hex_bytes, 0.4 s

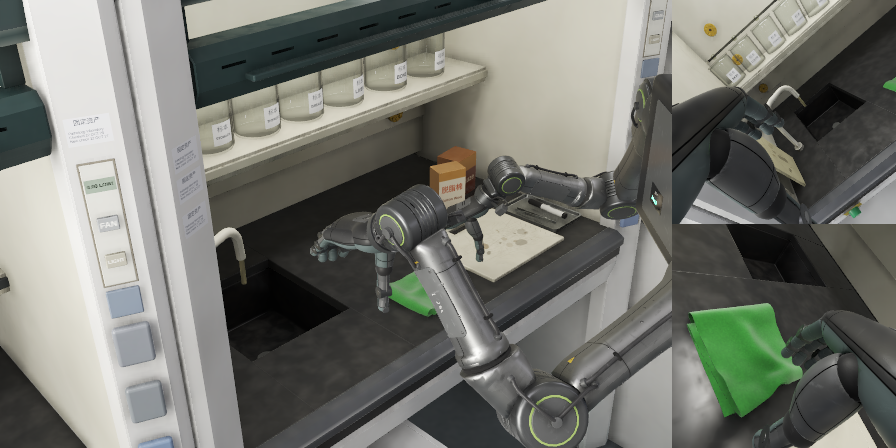R 255 1032 1716, 1 100 1, -99 1 15, 94, tips 18 0 149, 25 111 149, 5 111 149, -15 112 145, -33 113 127. L 7 690 1095, -14 97 20, 50 25 -83, 114, tips 18 13 147, 25 -124 148, 5 -125 149, -15 -125 145, -33 -123 122. Camera 1117, -2 47 88, 100 5 0

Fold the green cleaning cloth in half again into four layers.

7A08918FB7A281FB8D3688018047F98007EF8038008008008008008007FF7F47FE800800800800800800000800800800800800800800800800800800800800800800
